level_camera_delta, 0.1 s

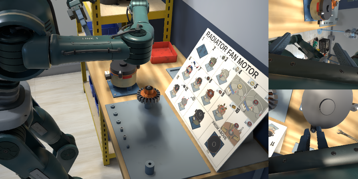R 20 585 1044, 0 100 0, -83 0 56, 17. L -202 532 1204, 40 59 -70, -5 -75 -66, 110. Base. Camera 711, 0 57 82, 100 -1 0

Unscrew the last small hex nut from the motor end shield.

R500500500500500500495 B500500500
